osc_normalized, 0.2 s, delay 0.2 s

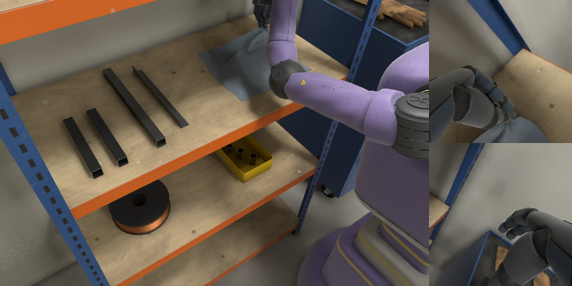R 583 -144 1241, 0 1 -100, 99 -14 0, 83, tips 17 -11 104, 26 92 107, 7 92 107. L 690 123 1010, 0 0 -100, -100 8 0, 0, tips 15 -35 106, 26 -43 107, 7 -43 107. Camera -102 840 1596, 56 -38 -74, -55 -83 0

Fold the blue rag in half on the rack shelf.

[0.000, 0.000, 0.000, 0.000, 0.000, 0.000, -1.00, 0.000, 0.000, 0.000, 0.000, 0.000, 0.000, 0.000, 0.000, 0.000, -0.148, 0.006, 0.127, 0.000, -0.004, -0.044, 1.00, 0.000, 0.000, 0.000, 0.000, 0.000, 0.000, 0.000, 0.000, 0.000]
